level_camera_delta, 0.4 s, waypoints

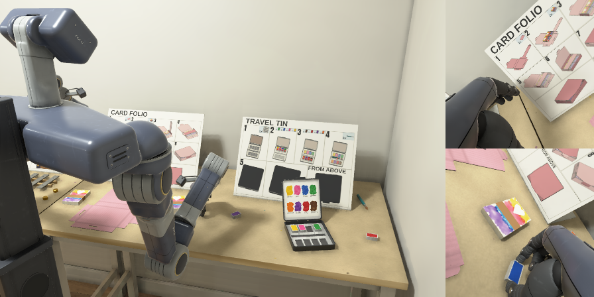R -90 679 1124, 0 100 0, -42 0 91, 16, tips 15 25 124, 15 69 125, 6 44 74, -10 40 66, -21 39 59. L -526 457 1329, 0 100 -1, -30 -1 -95, 96, tips 15 12 123, 21 -106 124, 4 -106 125, -13 -107 122, -28 -104 102. Base. Camera 695, -1 37 93, 100 2 0

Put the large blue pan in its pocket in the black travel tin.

R500495500500500500484t501515496i502486496m500500495r500500495l501500497 L500500500 B500500500
